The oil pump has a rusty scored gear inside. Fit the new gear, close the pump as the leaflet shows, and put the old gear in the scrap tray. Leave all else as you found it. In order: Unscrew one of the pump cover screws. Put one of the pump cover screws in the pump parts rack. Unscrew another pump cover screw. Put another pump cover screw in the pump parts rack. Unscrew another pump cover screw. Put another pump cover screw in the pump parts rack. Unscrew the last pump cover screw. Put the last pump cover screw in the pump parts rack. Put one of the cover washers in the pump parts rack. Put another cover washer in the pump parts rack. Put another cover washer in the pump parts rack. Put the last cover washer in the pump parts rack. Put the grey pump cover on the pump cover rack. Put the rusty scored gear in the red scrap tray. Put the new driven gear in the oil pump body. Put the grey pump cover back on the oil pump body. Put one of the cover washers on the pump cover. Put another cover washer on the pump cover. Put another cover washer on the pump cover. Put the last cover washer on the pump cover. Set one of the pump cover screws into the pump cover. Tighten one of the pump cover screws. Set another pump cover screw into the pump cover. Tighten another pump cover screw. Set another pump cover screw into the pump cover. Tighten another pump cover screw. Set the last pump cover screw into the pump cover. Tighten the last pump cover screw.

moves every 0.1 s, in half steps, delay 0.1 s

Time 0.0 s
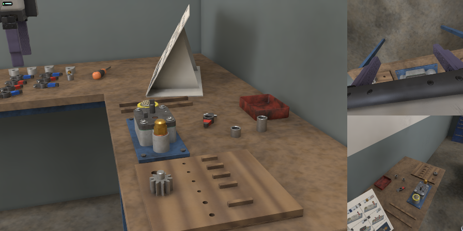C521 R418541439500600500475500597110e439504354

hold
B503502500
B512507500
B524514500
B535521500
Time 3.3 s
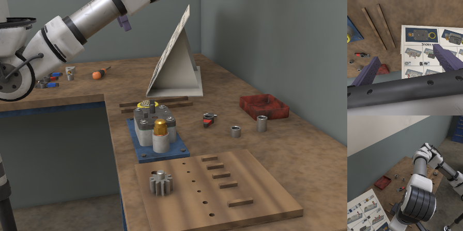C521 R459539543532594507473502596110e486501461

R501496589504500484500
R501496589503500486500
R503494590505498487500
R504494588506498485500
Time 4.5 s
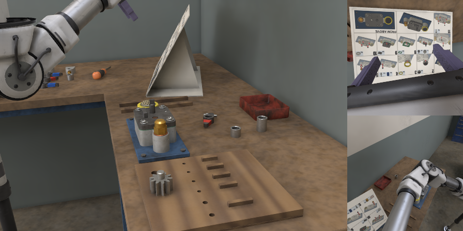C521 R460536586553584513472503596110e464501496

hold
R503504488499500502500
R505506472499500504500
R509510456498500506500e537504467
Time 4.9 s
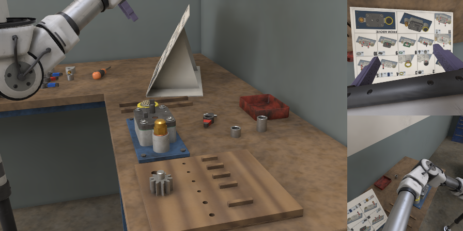C521 R460537584552584513472503596110e465501495

R512512442499500508500e551520464
R515516431498500510500e558524452
R517518419496502509500e557514439
R517520414496502511500
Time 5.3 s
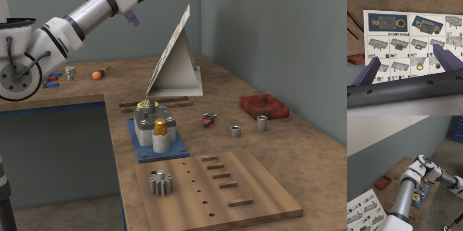C521 R463540571547587512472502596110e474504487

R518520412497502512500
R518522412497502512500
R516522412496500511500
R515522413496500511500
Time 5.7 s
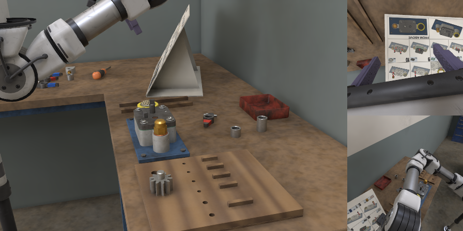C521 R466545550540591510472501596110e487506467

R517522414496502511500e532510420
R519520415496502511500e527510416
R520518413496502511500
R518518412496500511500
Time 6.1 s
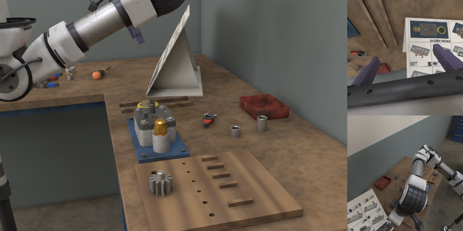C521 R469548534534594509473501596110e492508454

R517518414496500511500
R516520416496502511500
R516520418496502511500
R517518419497500512500e501522410
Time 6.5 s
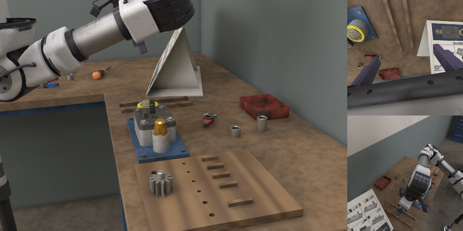C521 R473552516526596506474501596110e496514435

R517518419497500512500e489504399
R516518416496502511500e477498396
R517518414496502511500e477516400
R517518414496500511500e471516400
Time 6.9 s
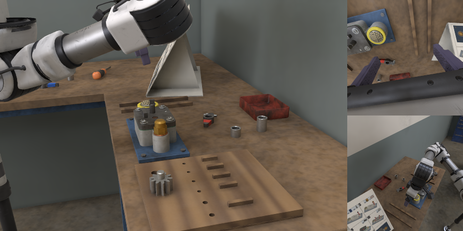C521 R476556498518598504474500597110e494517415

R515520413497500512500e461508398
R513520415496502511500e461520405
R514520415496502511500e454518411
R516520416496500511500e445512411
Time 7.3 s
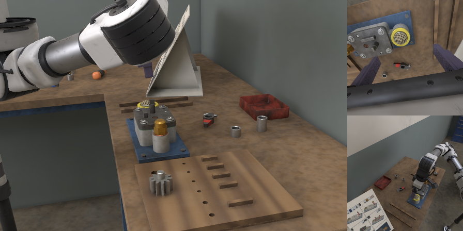C521 R479560480510599503474500597110e486520394

R516516418498500510500e443514417
R513516423498500510500e438504428
R511514434497502507500e442498440
R510510448498502506500e458506460
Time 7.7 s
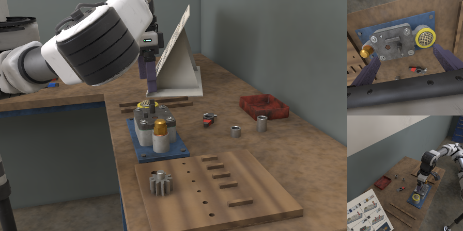C521 R482564463503600501474499597110e474523376

R508508464498500506500
R506504481
hold
hold
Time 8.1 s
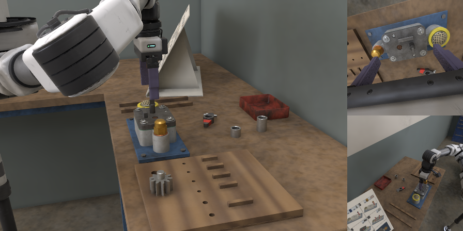C521 R483565457500600500475500597110e467525370

hold
R499504497500500500460
R497508492500500500460
R495514485500500500460
R495518481
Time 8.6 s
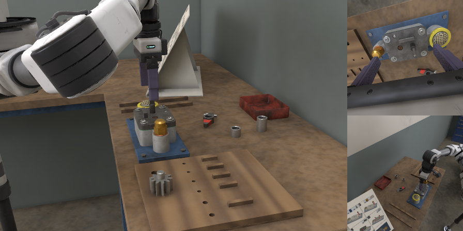C521 R482566456500600500475500597110e467526369

R494522476500500500460
R493524474500500500460e465500475
R492526471500500500460e453484473
R493524469500500500461e457492474
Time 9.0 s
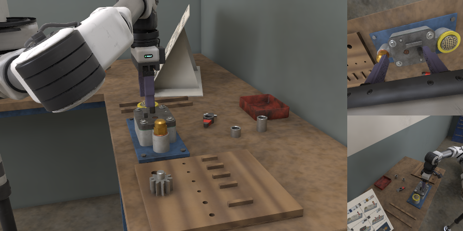C521 R481571451500600500475500597058e459527363

R494520472
R496520479
R497516486
R497512490
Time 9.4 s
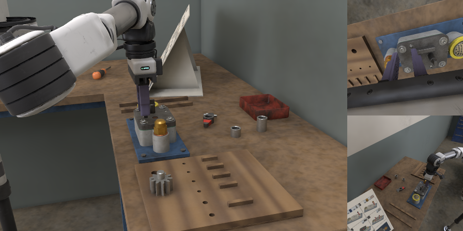C521 R480575446500600500475499597026e454529360

hold
hold
hold
R500500500
R499504497
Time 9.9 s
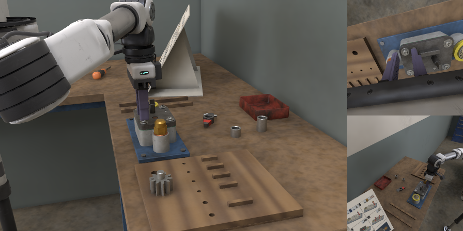C521 R479577445500600500475500597026e453530359

R501508498498500499500
R500510500
R501510503
R502508501
